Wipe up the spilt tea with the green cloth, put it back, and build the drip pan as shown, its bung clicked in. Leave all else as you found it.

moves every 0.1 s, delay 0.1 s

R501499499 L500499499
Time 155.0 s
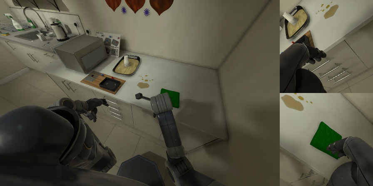C549 R527618326500600500537500593096t515488623i521606624m504606625r487607622l472604602e542622253 L441625321500600500463500407096t515512623i521394624m504394625r487393622l472396602e459630260 E522549

E489500
E464500
R500500498 E432500
E409500
E405500
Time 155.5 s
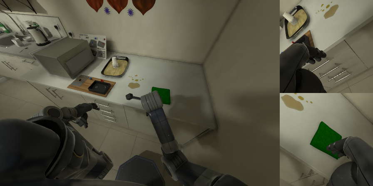C549 R510618329500600500521500598096t515488623i521606624m504606625r487607622l472604602e538622260 L426625309500600500479500402096t515512623i521394624m504394625r487393622l472396602e455630253 E512549

E423500
hold
hold
hold
hold
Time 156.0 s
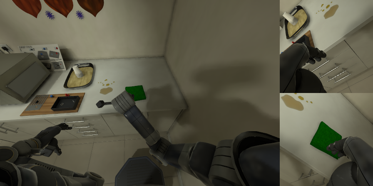C549 R479618327500600500489500599096t515488623i521606624m504606625r487607622l472604602e527622270 L405625282500600500511500401096t515512623i521394624m504394625r487393622l472396602e450630237 E494549

hold
hold
hold
B501501500
B504506502
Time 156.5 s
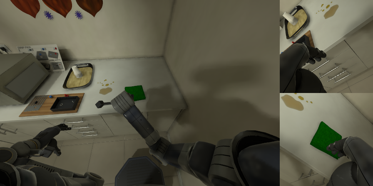C549 R479618327500600500488500599096t515488623i521606624m504606625r487607622l472604602e527622270 L404625281500600500512500401096t515512623i521394624m504394625r487393622l472396602e450630237 E494549

L501500499 B509515506
B514524509
B519532511
B524540514
B528546517
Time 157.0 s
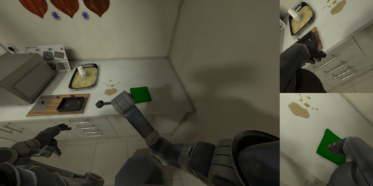C549 R478618327500600500488500599096t515488623i521606624m504606625r487607622l472604602e528623269 L404624281500600500512500401096t515512623i521394624m504394625r487393622l472396602e452630236 E494549

L499500500 B530550518
B532554519
B534557520
B534558521
B534558521
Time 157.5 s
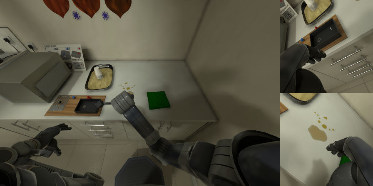C549 R478618327500600500488500599096t515488623i521606624m504606625r487607622l472604602e530622268 L404624281500600500512500401096t515512623i521394624m504394625r487393622l472396602e453630236 E494549

B533556520
B531552519
B529548517
B526542515
B521535513
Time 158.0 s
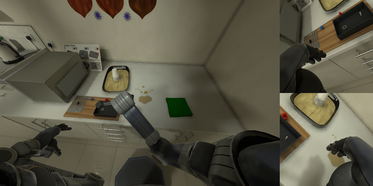C549 R479618327500600500488500599096t515488623i521606624m504606625r487607622l472604602e530622268 L405625281500600500512500401096t515512623i521394624m504394625r487393622l472396602e454630236 E494549

B516528510
B512520507
B507511504
hold
hold
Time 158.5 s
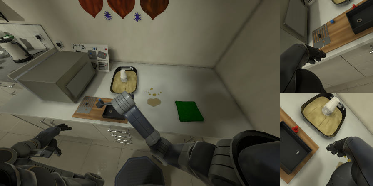C549 R480618327500600500488500599096t515488623i521606624m504606625r487607622l472604602e528623269 L406625281501600500512500401096t515512623i521394624m504394625r487393622l472396602e452630236 E494549

hold
hold
hold
hold
hold
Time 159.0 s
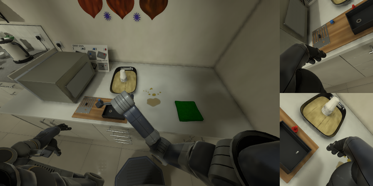C549 R479618327500600500488500599096t515488623i521606624m504606625r487607622l472604602e527622270 L405625281500600500512500401096t515512623i521394624m504394625r487393622l472396602e450630237 E494549

hold
hold
R512503501
R525507504500501500500
R537511507
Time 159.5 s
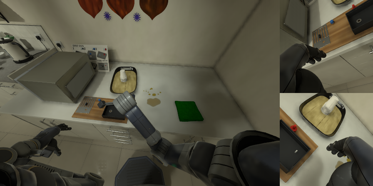C549 R482619328500600500489500599096t515488623i521606624m504606625r487607622l472604602e528623270 L405625281500600500512500401096t515512623i521394624m504394625r487393622l472396602e450630237 E494549

R545513508500501500500
R550514509
R551515509500501500500
R551515509501502500500
R551515509501502500500
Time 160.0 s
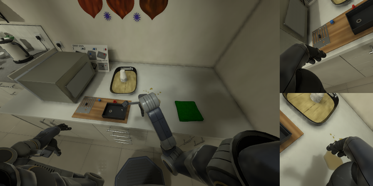C549 R507627333500600500491500600096t515488623i521606624m504606625r487607622l472604602e541628262 L405625281500600500512500401096t515512623i521394624m504394625r487393622l472396602e450630237 E494549

R552515510500502500500
R552515510
R551515509500501500500
R551515509500502500500
R551515509
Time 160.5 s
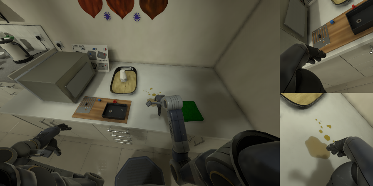C549 R534635339500600500493500600096t515488623i521606624m504606625r487607622l472604602e549630253 L405625281500600500512500401096t515512623i521394624m504394625r487393622l472396602e450630237 E494549

R551515509501502500500
R551515509
R551515509500501499500
R550515510500502499500
R550515510
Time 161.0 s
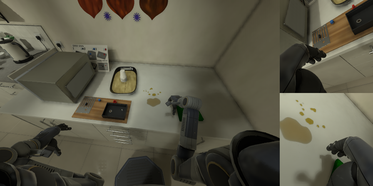C549 R562644344500600499496501600096t515488623i521606624m504606625r487607622l472604602e549630253 L404625281500600500512500401096t515512623i521394624m504394625r487393622l472396602e450630237 E494549

R551515509501501500500
R551515509501502500500
R550515509
R548516509
R542520507500501499500
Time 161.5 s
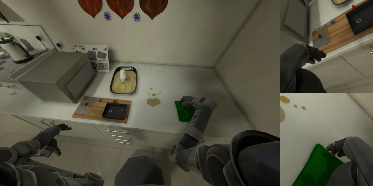C549 R590653350499600500499500600096t515488623i521606624m504606625r487607622l472604602e550628265 L404624281500600500512500401096t515512623i521394624m504394625r487393622l472396602e450630237 E494549

R534523506
R523522504
R514517502
R506510500
hold
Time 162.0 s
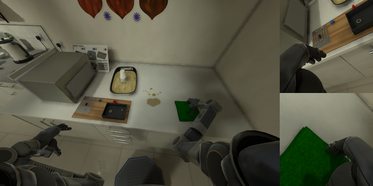C549 R604664353500600500499500600096t515488623i521606624m504606625r487607622l472604602e554626273 L404624281500600500512500401096t515512623i521394624m504394625r487393622l472396602e450630237 E494549

R499499499500501500500
hold
hold
hold
hold
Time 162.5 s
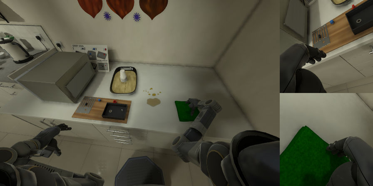C549 R604664353500600500500500600096t515488623i521606624m504606625r487607622l472604602e554626273 L404624281500600500512500401096t515512623i521394624m504394625r487393622l472396602e450630237 E494549

hold
R500499498
hold
hold
hold
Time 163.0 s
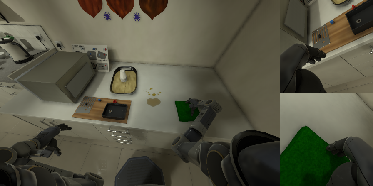C549 R604664353500600500500500600096t515488623i521606624m504606625r487607622l472604602e554626273 L404624281500600500512500401096t515512623i521394624m504394625r487393622l472396602e450630237 E494549

R499504499
R499512499
R500516499
R501515499
R500512499
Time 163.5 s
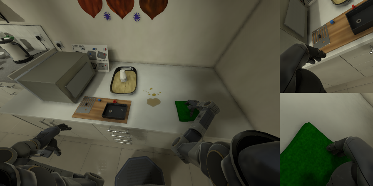C549 R604669353500600500500500600096t515488623i521606624m504606625r487607622l472604602e554626272 L404624281500600500512500401096t515512623i521394624m504394625r487393622l472396602e450630237 E494549

R500509499
R493508500
R482506504
R467506508
R455506511
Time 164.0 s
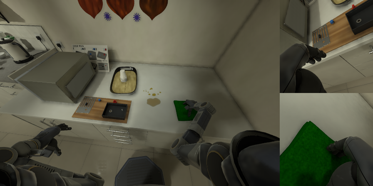C549 R599671355501600501501499600096t513487623i521605624m503606625r487607622l472604602e553627271 L404625281500600500512500401096t515512623i521394624m504394625r487393622l472396602e450630237 E494549

R448506511t503501501
R445506512m501501501
R444505513t504501501
R444505513m502500501
R446505513t504501501i501500500
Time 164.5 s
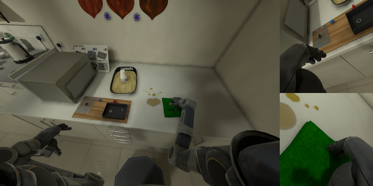C549 R572671363501600501501499600096t514488623i521606624m503607625r487607622l472604602e549629265 L405625281500600500512500401096t515512623i521394624m504394625r487393622l472396602e450630237 E494549

R449505512
R453505510
R457505508i501500500
R462505506
R465505505
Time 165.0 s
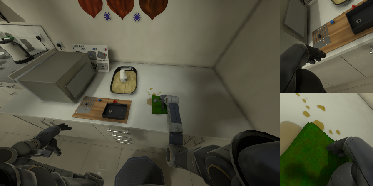C549 R548670369500600501501499600096t516488623i521606624m504607625r487607622l472604602e545628265 L405625281500600500512500401096t515512623i521394624m504394625r487393622l472396602e450630237 E494549

R467505503m502499501
R467505502t502500500
R467505502
R467505502i500499500
R468505504
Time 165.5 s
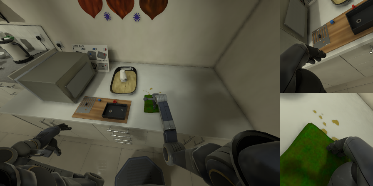C549 R531670372500600501501499600096t516488623i522606624m504607625r487607622l472604602e542627268 L404625281500600500512500401096t515512623i521394624m504394625r487393622l472396602e450630237 E494549

R470505508
R476505515
R483505523 L500500500
R491505527
R498505529t501502500
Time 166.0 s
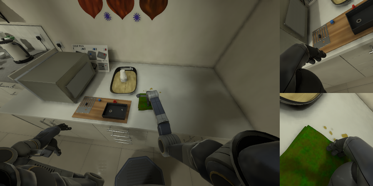C549 R519670381500600501501499600096t516487623i522605624m504602626r487607622l472604602e537624277 L404625282500600500512500401096t515512623i521394624m504394625r487393622l472396602e450630238 E494549

R503505530t500502500i499499500m502506500
R505506531t499503500i499498500m501509499
R505505531i499497501m500510499
R506505530t499503501i499496501m500512499
R510505528t500503501i500495502m499512499
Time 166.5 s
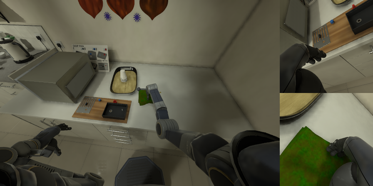C549 R520670398500600501500499600096t516489622i521603624m506601626r487607622l472604602e535614293 L405625282500600500512500401096t515512623i521394624m504394625r487393622l472396602e450630237 E494549

R516505525t500504501i500495501m499512499
R523505519i500495501m498511498
R529505510m498510498
R533504501t499502500i499495501m497509498
R534504494t498501500m497505499
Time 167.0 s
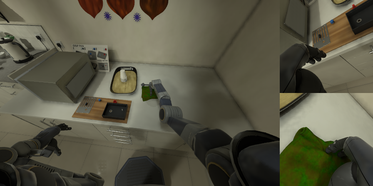C549 R530670408500600501500499600096t517491623i521599626m506611624r487607622l472604602e539603306 L405625281500600500512500401096t515512623i521394624m504394625r487393622l472396602e450630237 E494549

R531505486t497501500i499495501m498501500
R525505477m498498501
R516506470i498494502m499497501
R506506466t497499500i498493502m499495501
R500507465m500495501
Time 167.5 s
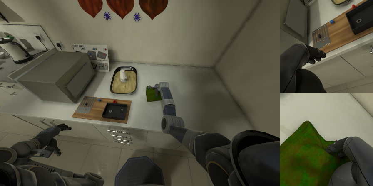C549 R541670399500600502500498600096t516494624i521599626m503613624r487607622l472604602e542612296 L405625281500600500512500401096t515512623i521394624m504394625r487393622l472396602e450630237 E494549

R496508465t498498499m501494501
R495508464i500494501m501494501
R494508463t501497499i501495501
R494508464i501496501m501495501
R493508464t503497500i501497501m501495501
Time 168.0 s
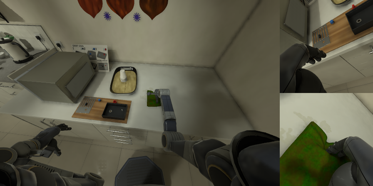C549 R538670383500600502500498600093t513495623i520598626m503608625r487607622l472604602e542623280 L405625281500600500512500401096t515512623i521394624m504394625r487393622l472396602e450630237 E494549

R490508466t503497500
R483508471t503497500i500496501m502495501
R477508479t504497500i501497501m502495501
R471508488i501498500
R469508499t505498500i501499500
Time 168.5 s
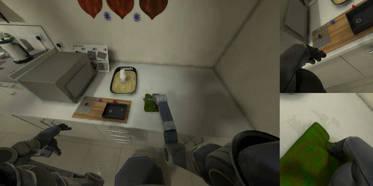C549 R531670371500600502501498600095t513493623i520599626m503606625r487607622l472604602e543627268 L404625281500600500512500401096t515512623i521394624m504394625r487393622l472396602e450630237 E494549

R470507508i502500500
R476507516t505500500i503504498
R486507524i503508497
R498507527i503510497m502501500
R510506525i503513496m502503500
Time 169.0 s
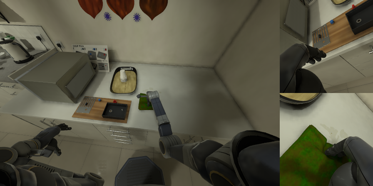C549 R520670380500600502501498600093t518490623i521594627m504601626r487607622l472604602e538624276 L405625282500600500512500401096t515512623i521394624m504394625r487393622l472396602e450630238 E494549

R521506518i502515495m501505500
R529506507t499502500i501514495m500506500
R534505498t497502500i500512495
R535505493t496501500i499510496m498503500
R535505490t495501500m497501500
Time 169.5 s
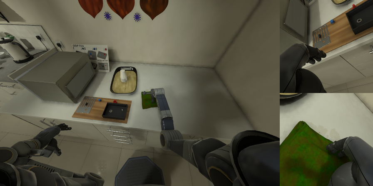C549 R532670385500600501500499600096t520492623i523607624m507608625r487607622l472604602e540622281 L405625281500600500512500401096t515512623i521394624m504394625r487393622l472396602e450630237 E494549

R534505489t495500500i498500500m496500500
R534505488t495500500i499495502m496498501
R534506486i499494503m496497501
R536506483t495500500m496496501
R540506480
